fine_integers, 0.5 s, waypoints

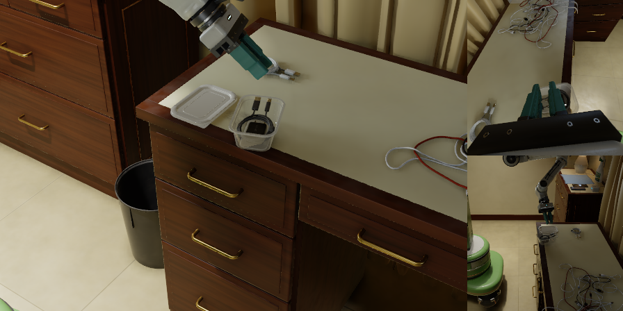R 575 -349 150, 21 -69 -69, -96 -29 0, 18. Camera -319 -884 760, 65 44 -62, 55 -83 -1
57505,-34926,15037,20250,-15027,8682,1777

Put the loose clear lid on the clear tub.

65817,-17756,8426,18168,-18026,6715,2857
